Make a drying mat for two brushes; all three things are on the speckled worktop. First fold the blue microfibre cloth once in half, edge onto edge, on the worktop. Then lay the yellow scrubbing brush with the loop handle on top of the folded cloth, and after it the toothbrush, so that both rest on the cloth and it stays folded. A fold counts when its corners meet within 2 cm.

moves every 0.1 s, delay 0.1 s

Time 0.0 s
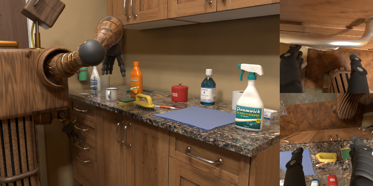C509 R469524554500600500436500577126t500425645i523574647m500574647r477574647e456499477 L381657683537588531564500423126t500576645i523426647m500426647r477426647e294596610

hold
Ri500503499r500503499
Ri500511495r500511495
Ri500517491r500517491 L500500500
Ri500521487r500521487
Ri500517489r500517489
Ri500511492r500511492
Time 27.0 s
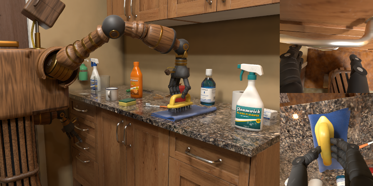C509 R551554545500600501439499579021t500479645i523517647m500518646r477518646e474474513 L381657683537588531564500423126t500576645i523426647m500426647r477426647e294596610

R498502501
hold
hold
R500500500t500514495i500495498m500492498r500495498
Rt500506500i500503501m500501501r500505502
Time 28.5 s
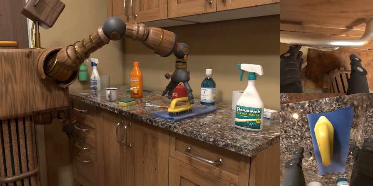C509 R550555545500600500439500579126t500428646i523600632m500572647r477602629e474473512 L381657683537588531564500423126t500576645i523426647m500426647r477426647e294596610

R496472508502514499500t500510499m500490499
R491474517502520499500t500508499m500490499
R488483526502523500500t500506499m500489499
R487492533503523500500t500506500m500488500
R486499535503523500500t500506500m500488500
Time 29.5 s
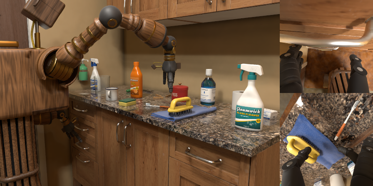C509 R539548572505600506512493599065t500451645i523600632m500533635r477603629e469460525 L380657683537588531564500423126t500576645i523426647m500426647r477426647e294596610

R489526525504523501500t500509491m500490498
R490527523504523501500t500509488m500494499
R491525521504519501500t500512488m500495500
R492522519503512500500t500510492
R494514512502506500500t500508496
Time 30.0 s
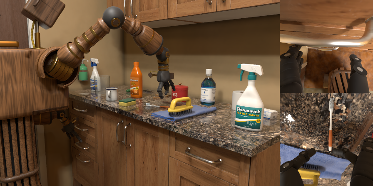C509 R534562586507599511549488586038t500467631i523600632m500522631r477603629e472461534 L381657683537588531564500423126t500576645i523426647m500426647r477426647e294596610

Rt500506499
Rt500505500
Rt500505500m500498499r500499501
Rt500501500m500499500r500500501
Rt500501500m500497499
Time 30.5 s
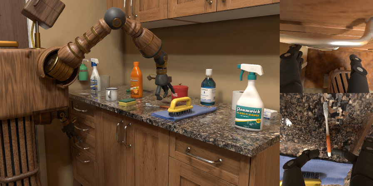C509 R533564588507599512552486584027t500475629i523600632m500520630r477603629e472461535 L381657683537588531564500423126t500576645i523426647m500426647r477426647e294596610

R501503501t500501500m500501500
R502512503t500502500i500504496
R502519504r500501499
R503523505
R503522505i500502498
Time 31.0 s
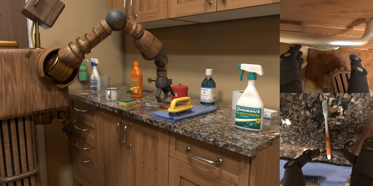C509 R533570589507599512552487584026t500477629i523600631m500521630r477601630e475464539 L381657683537588531564500423126t500576645i523426647m500426647r477426647e294596610

R502519503
R500513502
R500506500
R500501500
hold
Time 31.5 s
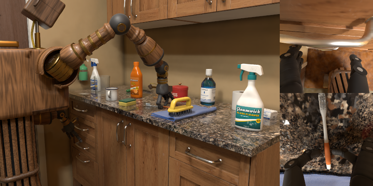C509 R534577590507599512552487584026t500477628i523599632m500521630r477601630e477466543 L380657683537588531564500423126t500576645i523426647m500426647r477426647e294596610

hold
Rt500504500m500495500
hold
Rt500504500
Rt500503500m500495500
Rt500503500m500495500
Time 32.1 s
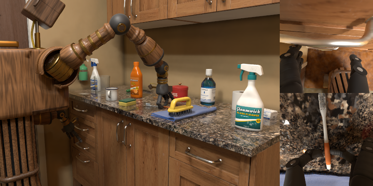C509 R534578590507599512552486584017t500481628i523599632m500516630r477601630e477466543 L381657683537588531564500423126t500576645i523426647m500426647r477426647e294596610

hold
Rt500503500m500495500
Rt500504500m500495500
Rm500498500
Rt500500499m500498499r500501499
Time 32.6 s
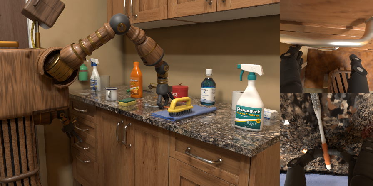C509 R534577590507599512552486584009t500484629i523599632m500511631r477601630e477466543 L380657683537588531564500423126t500576645i523426647m500426647r477426647e294596610

R500501500t500501498i500500499m500495496r500498502
Ri500497502r500495504
Rt500503499i500496503m500494498r500494505
Ri500497502r500494505
Ri500499501r500494504
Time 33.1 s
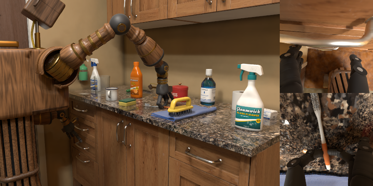C509 R534578590507599512552486584009t500484628i523591638m500510630r477596635e477466543 L380657683537588531564500423126t500576645i523426647m500426647r477426647e294596610

Rr500496503
R500501500
Ri500501499m500495497r500497502
Rr500498501
hold
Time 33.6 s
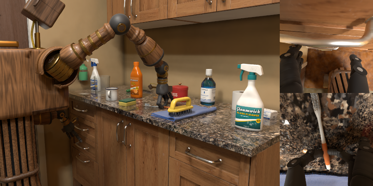C509 R534578590507599512552486584008t500484628i523591638m500510630r477590639e477466543 L380657683537588531564500423126t500576645i523426647m500426647r477426647e294596610

Ri500498501r500498501
Ri500496502r500497502
hold
R500497499501500500500i500496502r500497502
R500487499504499500500i500495503
R500476499507496499500
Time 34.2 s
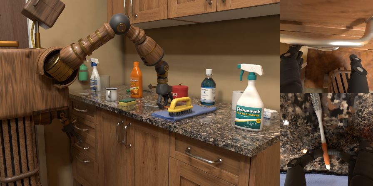C509 R534576590507599514551484584008t500484629i523586641m500510630r477586642e476466540 L381657683537588531564500423126t500576645i523426647m500426647r477426647e294596610

R500470498506488498500
R504471496503481497500
R512475494500477497500
R519481491498476497500
R523490487497477496500
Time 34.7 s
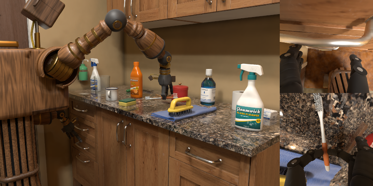C509 R539561588505598521519479596008t500484629i523583643m500510630r477586642e474464532 L380657683537588531564500423126t500576645i523426647m500426647r477426647e294596610

R525496485497477496500
R527498485497477497500
R527499485497476498500
R527500485497476498500
R527501485498476498500
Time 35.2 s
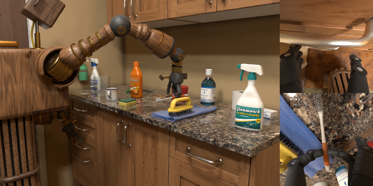C509 R553560579501598517474484595008t500484629i523583643m500510630r477586642e479471537 L381657683537588531564500423126t500576645i523426647m500426647r477426647e294596610

R526503485499476498500
R523510487499479499500
R518524491497485501500
R511532495497492502500
R505529498497497503500
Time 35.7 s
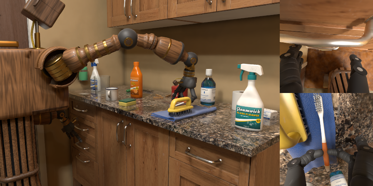C509 R564570573495599514445486582008t500484629i523583643m500510630r477586642e487486547 L381657683537588531564500423126t500576645i523426647m500426647r477426647e294596610

R501519499497499502500t500504498m500495498r500500499
R499509500
Rr500499500
Rr500497501
hold
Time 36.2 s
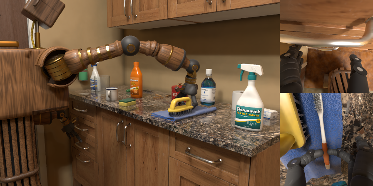C509 R564575573493599511444487582008t500484629i523583643m500510630r477583642e489491550 L380657683537588531564500423126t500576645i523426647m500426647r477426647e294596610

Rt500503499i500501499m500496498r500499501
R500499499t500498499i500507495m500502499r500507496
R500498499t500491501i500513491m500512500r500515490
R500498500t500488501i500516489m500516501r500516489
R500493500501500499500i500514490m500514501r500514490
R499480500503500496500
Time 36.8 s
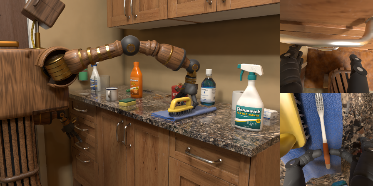C509 R565574573493599511444487582027t500477629i523596634m500521631r477597633e488490549 L381657683537588531564500423126t500576645i523426647m500426647r477426647e294596610

R497466499504501493500
R495455499504501492500
R492450499503500493500t500499500
R487451500500500496500
R479456497497500500500
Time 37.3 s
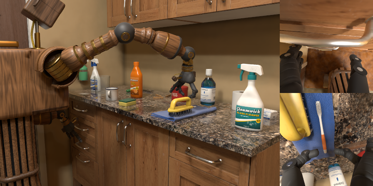C509 R562553573505598517444489582036t500472629i523602630m500526631r477603629e479471536 L380657683537588531564500423126t500576645i523426647m500426647r477426647e294596610

R469466491495500503500
R461476485493500505500
R457485480492500505500
R455491477493500505500
R454495476495500503500
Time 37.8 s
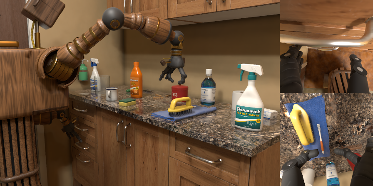C509 R543539565500600506444495583037t500472629i523602630m500526631r477603629e468461520 L380657683537588531564500423126t500576645i523426647m500426647r477426647e294596610

R454496476497500501500
R456496477498500500500
R459496478498500500500
R464497481497500500500
R472498486
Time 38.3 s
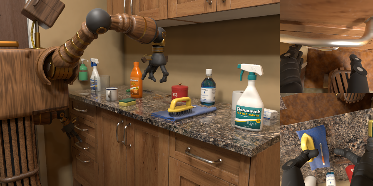C509 R519536553501600502444499583037t500472629i523602630m500526631r477603629e458476489 L380657682537588531564500423126t500576645i523426647m500426647r477426647e294596610

R485499493
R495500497
hold
hold
hold
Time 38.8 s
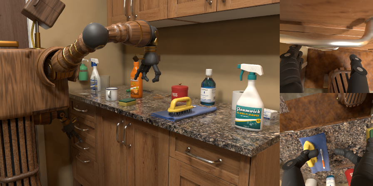C509 R514535550500600500444500583037t500472629i523602630m500526631r477603629e458483485 L381657683537588531564500423126t500576645i523426647m500426647r477426647e294596610

hold
hold
hold
hold
hold
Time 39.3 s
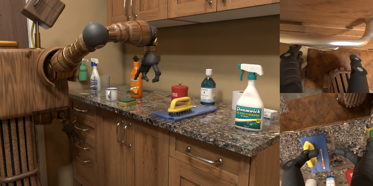C509 R514535550500600500444500583037t500472629i523602630m500526631r477603629e458483485 L381657683537588531564500423126t500576645i523426647m500426647r477426647e294596610

hold
hold
hold
hold
hold
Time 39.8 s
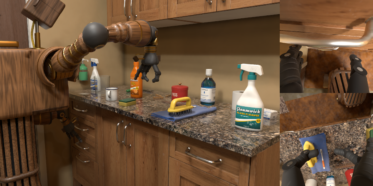C509 R514535550500600500444500583037t500472629i523602630m500526631r477603629e458483485 L381657683537588531564500423126t500576645i523426647m500426647r477426647e294596610

done
